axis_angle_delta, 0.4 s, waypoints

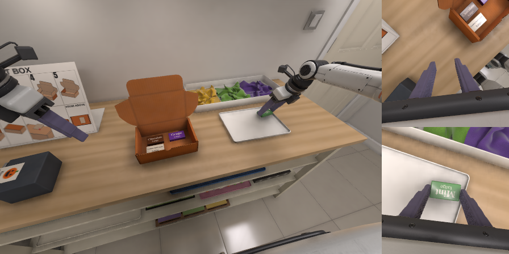R 605 -509 886, 34 5 -94, 17 -99 1, 69. L 484 251 1025, 14 -22 -97, -56 -82 10, 44. Base. Camera 150 -18 1326, 69 -15 -71, -22 -98 0

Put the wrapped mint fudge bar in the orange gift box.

right position: -0.1 0.0 3.5; rotation: 0.69 0.72 0.08 0.6; gripper: 5.9
left position: 0.0 0.0 0.0
base: 0.0 0.0 0.0
